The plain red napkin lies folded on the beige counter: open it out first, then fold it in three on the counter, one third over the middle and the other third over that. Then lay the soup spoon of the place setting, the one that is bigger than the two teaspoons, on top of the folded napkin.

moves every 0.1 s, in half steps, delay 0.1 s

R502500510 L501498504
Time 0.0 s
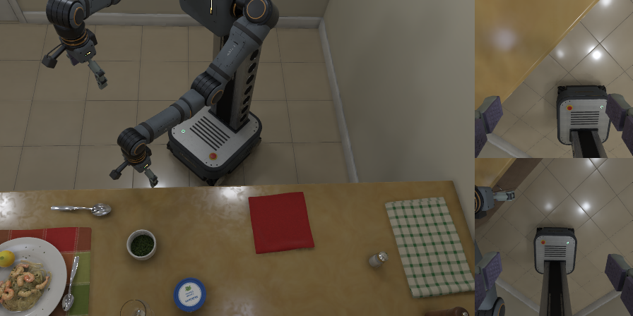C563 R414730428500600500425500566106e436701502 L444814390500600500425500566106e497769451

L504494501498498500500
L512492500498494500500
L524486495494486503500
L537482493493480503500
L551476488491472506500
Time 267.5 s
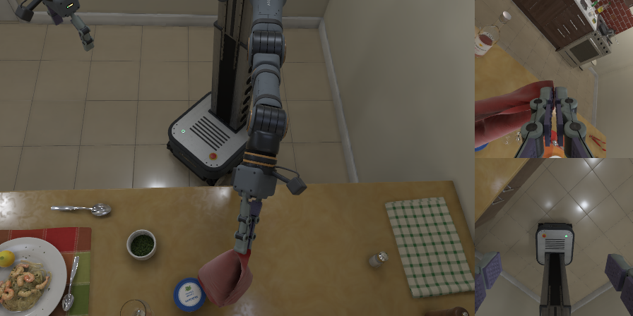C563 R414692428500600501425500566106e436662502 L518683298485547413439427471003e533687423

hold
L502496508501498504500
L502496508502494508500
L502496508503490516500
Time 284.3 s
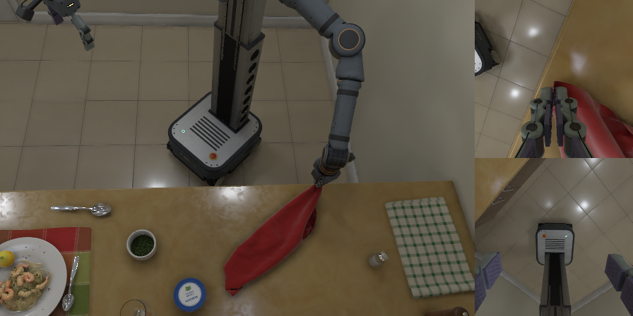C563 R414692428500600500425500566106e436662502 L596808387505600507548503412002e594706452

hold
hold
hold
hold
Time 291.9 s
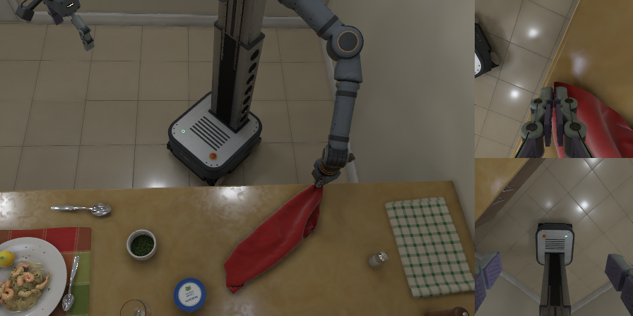C563 R414692428500600500425500566106e436662502 L597811388506600507548503412002e594709453

hold
hold
hold
hold
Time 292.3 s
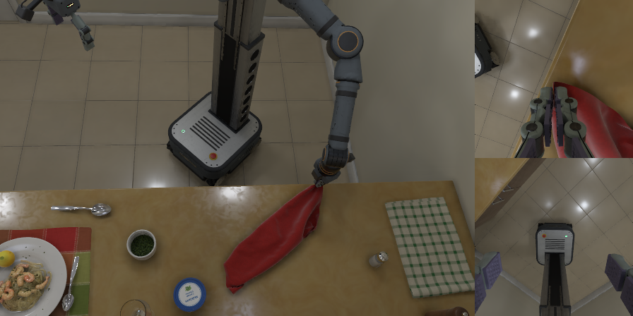C563 R414692428500600500425500566106e436662502 L597811388506600507548503412003e594709453

hold
hold
hold
hold
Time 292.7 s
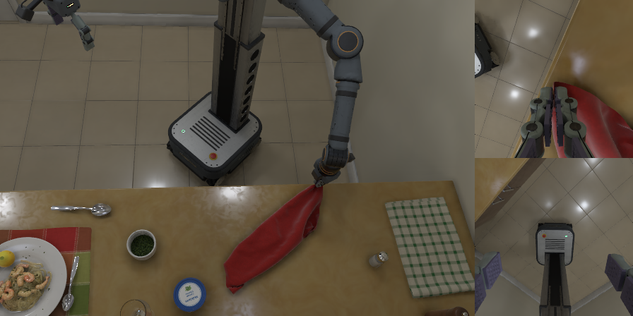C563 R414692428500600500425500566106e436662502 L597811388506600507548503412002e594709453

hold
hold
hold
hold
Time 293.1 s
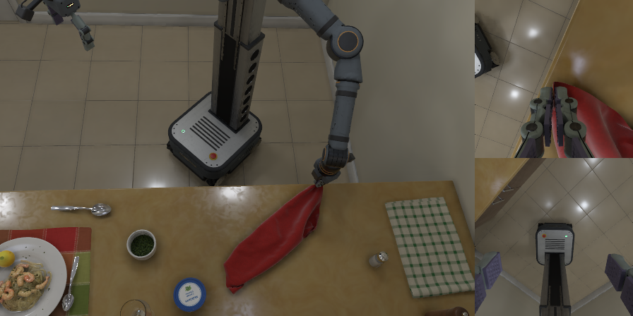C563 R414692428500600500425500566106e436662502 L597811388506600507548503412003e594709453

hold
L496488499
L490480492500504500500
L480466479500506500500
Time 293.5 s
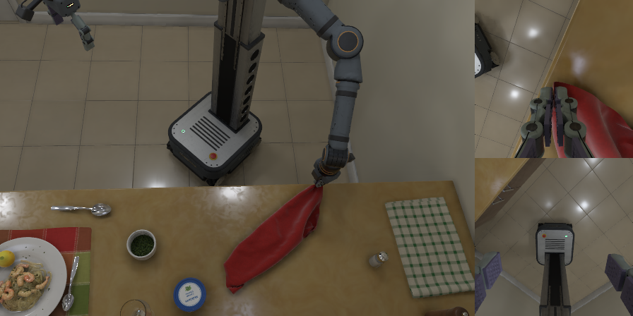C563 R414692428500600500425500566106e436662502 L597811388506600507548503412002e594709453

L471454467500510500500
L463442456500514502500
L460432449500516502500
L457426447502518502500
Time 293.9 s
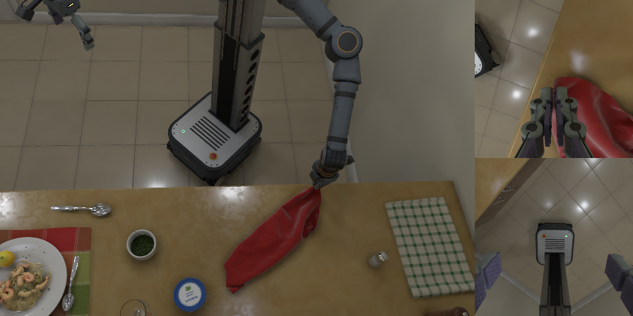C563 R414692428500600500425500566106e436662502 L593805383506600507544504410003e593709452

L459424447500518500500
L459420447498522500500
L461418446494526499500
L462416448490532500500
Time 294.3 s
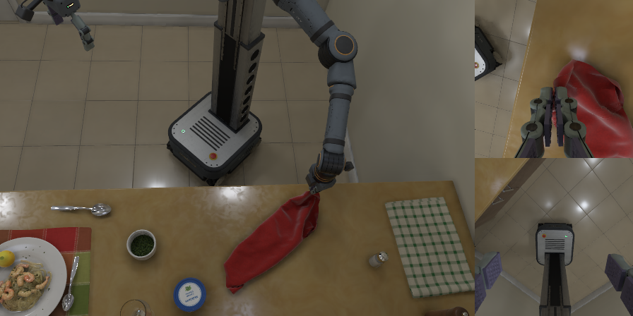C563 R414692428500600500425500566106e436662502 L587795374506600507535504406002e589712449

L463414448485536499500
L464412450482540499500
L466408450480540500500
L466406452480542500500
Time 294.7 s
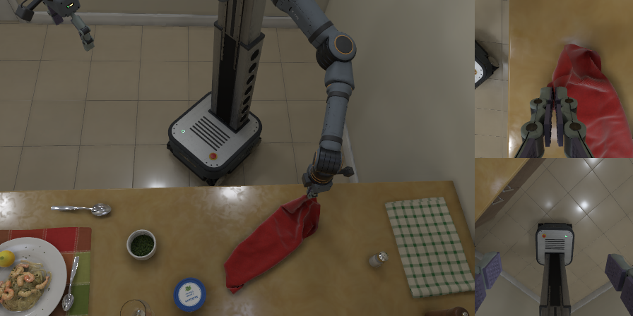C563 R414692428500600500425500566106e436662502 L581783366507600500518499402003e587709446

L469404453480542500500
L469404455479542498500
L471404457479542498500
L474406458480542500500
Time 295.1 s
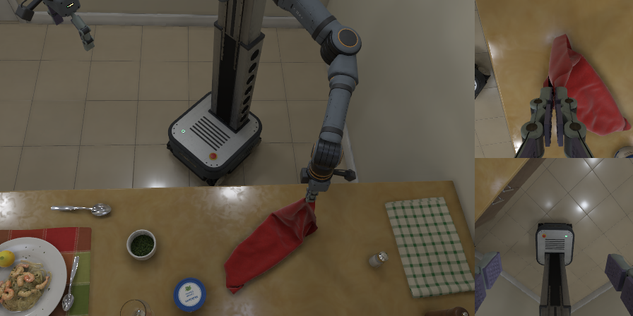C563 R414692428500600500425500566106e436662502 L576769357506599488496488401002e588702444

L476408460479542498500
L479412463481542496500
L481416465482542489500
L483418467483542485500
